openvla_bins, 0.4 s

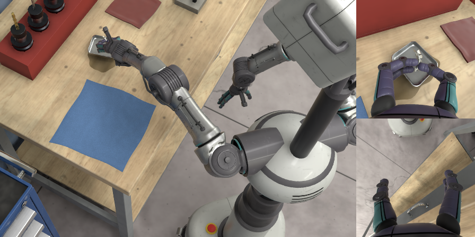R 178 -56 1658, -5 46 88, -96 23 -18, 83, tips 0 -50 96, 8 49 97, -8 49 97. L -231 -242 1671, -45 -31 84, 84 -46 29, 2, tips 0 9 84, 8 -2 83, -8 -7 85. Camera 2334, 5 -46 -88

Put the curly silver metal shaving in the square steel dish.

128 128 128 128 128 128 255 128 128 128 128 128 128 128 128 128 128 127 133 128 128 130 0 128 128 128 128 128 128 128 128 128
